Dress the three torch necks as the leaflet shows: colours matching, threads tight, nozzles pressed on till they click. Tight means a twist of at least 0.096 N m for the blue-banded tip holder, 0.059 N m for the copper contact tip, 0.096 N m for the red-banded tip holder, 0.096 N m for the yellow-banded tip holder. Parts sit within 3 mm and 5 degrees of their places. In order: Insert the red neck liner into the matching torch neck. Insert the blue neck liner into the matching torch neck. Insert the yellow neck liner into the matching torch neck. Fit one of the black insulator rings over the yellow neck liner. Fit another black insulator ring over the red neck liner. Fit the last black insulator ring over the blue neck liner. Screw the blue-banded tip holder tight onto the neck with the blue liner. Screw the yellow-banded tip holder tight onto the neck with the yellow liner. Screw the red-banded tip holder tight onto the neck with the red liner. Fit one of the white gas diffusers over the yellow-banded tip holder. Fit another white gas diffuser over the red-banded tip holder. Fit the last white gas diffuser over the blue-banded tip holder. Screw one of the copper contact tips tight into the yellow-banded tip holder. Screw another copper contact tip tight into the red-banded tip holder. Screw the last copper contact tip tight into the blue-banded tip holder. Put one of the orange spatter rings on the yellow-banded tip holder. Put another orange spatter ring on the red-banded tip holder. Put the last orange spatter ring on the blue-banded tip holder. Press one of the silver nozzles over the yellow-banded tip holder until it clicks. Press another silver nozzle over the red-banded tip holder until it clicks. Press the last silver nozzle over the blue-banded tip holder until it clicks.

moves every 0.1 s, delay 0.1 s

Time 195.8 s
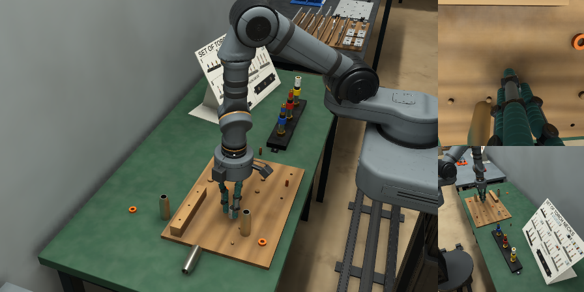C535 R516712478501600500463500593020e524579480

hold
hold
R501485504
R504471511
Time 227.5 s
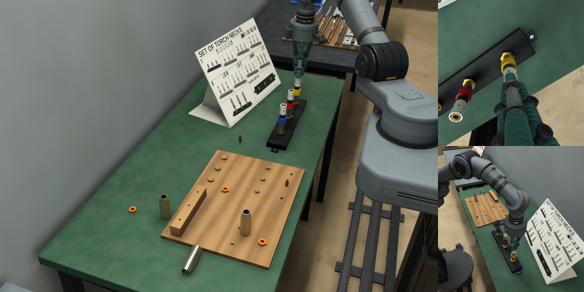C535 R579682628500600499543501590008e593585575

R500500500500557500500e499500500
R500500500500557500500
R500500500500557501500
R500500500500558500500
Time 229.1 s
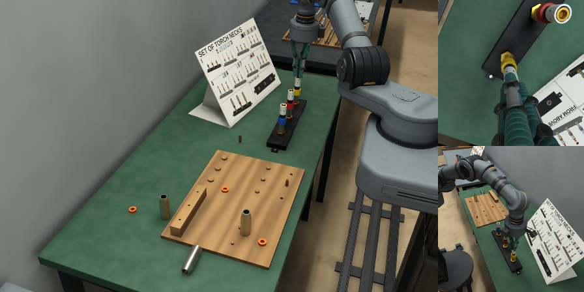C535 R579682628500600499427499432008e587591572

R500500500500554500510
R500500500500534500507
hold
hold
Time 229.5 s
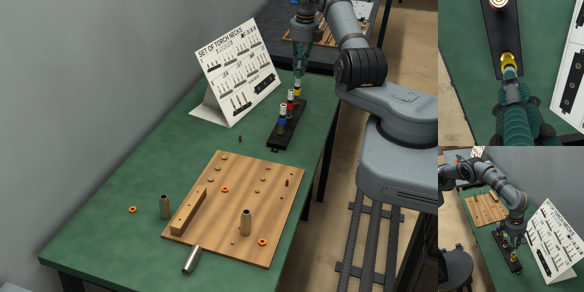C535 R579682628500600499403499477016e586593572

R500500500500496500500
R500500500500478500500
R500500500500459500500
R500500500500451500500
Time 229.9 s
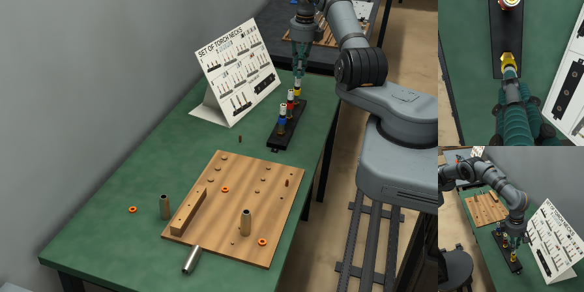C535 R579682628500600499415499447016e586592572

R500500500500450500500
R500499500500449500500
R500500500500449500500
R500500500500449501500
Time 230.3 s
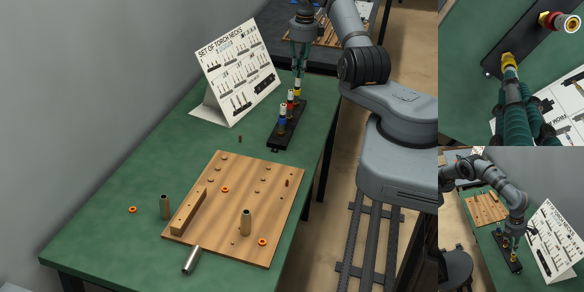C535 R579682628501600499477499403016e587590573

R500500500500449501500
R500500500500449500500
R500500500500450500500
R500500501500450500500
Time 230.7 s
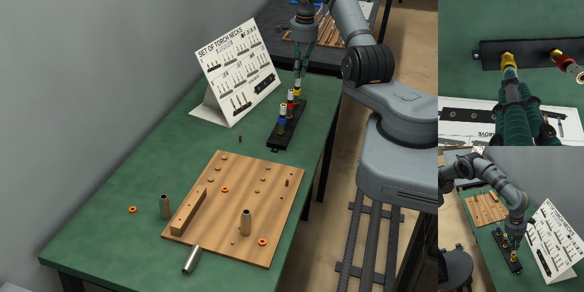C535 R579682628500600499551499414016e589588574

R500500500500449500500
R500500500500449500500
R500500500500449500500
R500500500499449500500
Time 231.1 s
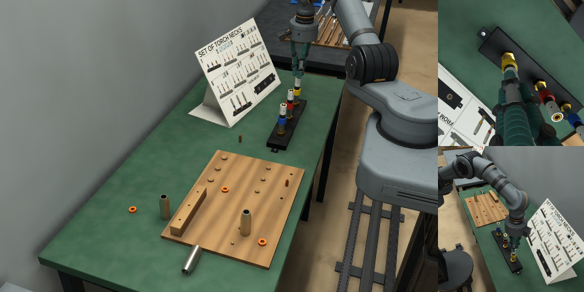C535 R579682628500600500597500475016e590586574

R500500500499453500484
R500500500500471500500
R500500500500490501500
hold
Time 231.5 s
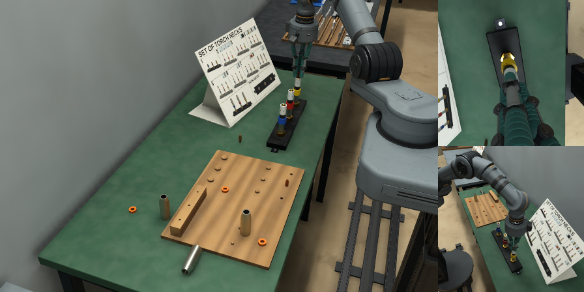C535 R579682628500600499598500521009e591586575

R500499500
hold
hold
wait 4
R500498500
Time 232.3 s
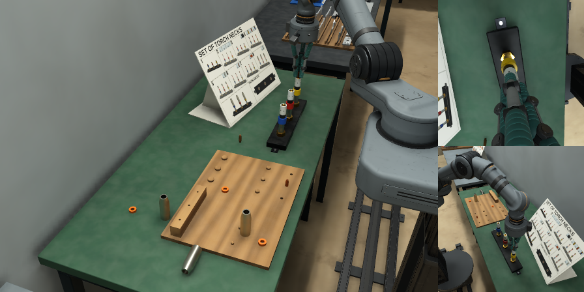C535 R579682628500600499598501520009e591586575

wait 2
R500498500500522500500
R500498500500545500500
R500498500500552500500
R500498500500552500500
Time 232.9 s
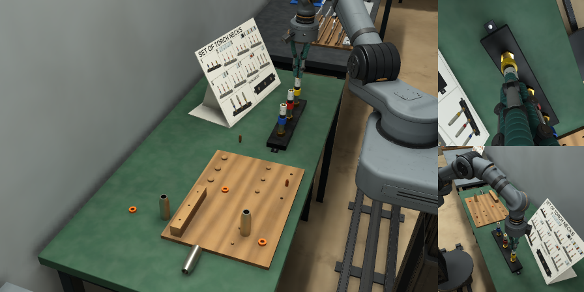C535 R579682628500600499595500468009e590587575

R500498500500553500500
R500498500500553500500
R500498500501552500500
R500498500501550499500
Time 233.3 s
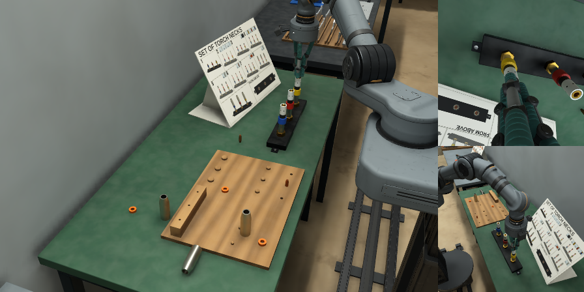C535 R579682628499600499542499409009e589588574

R500498500500538499500
R500498500500526500500
R500498500500520500500
R500498500500518500500
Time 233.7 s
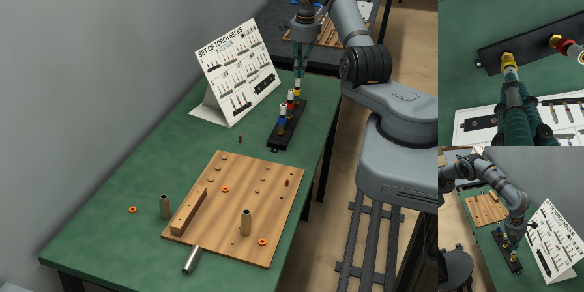C535 R579682628500600499497499400008e588590573

R500498500501519500500
R500498500501518500500
R500498500500513500500
R500498500500509500500
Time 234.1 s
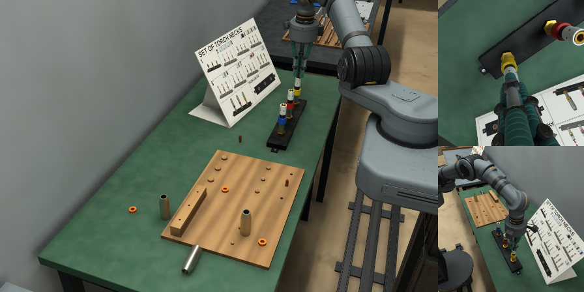C535 R579682628500600499472499404009e587590573

R500500500500497500500
hold
hold
hold
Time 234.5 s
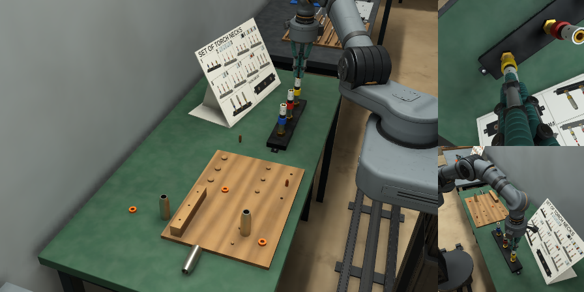C535 R579682628500600499475499403008e587590573

hold
R500500500500516500500
R501500499500530500500
R501500499500522500500
R501500499500508500510
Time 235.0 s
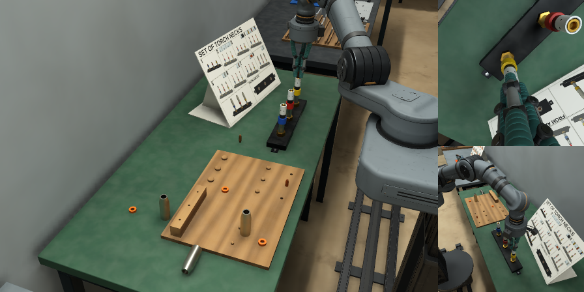C535 R579682628500600499450499413009e587591572

R501500499500502500509
hold
R499500500
hold
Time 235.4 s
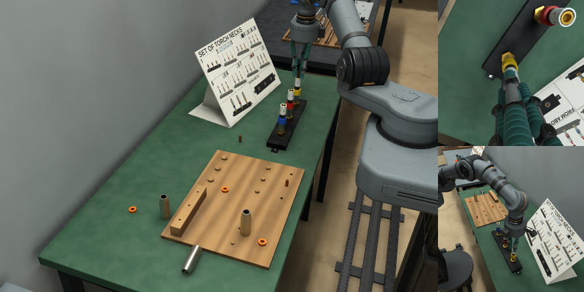C535 R579682628500600499447499415018e587591572

hold
hold
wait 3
R500501500
hold
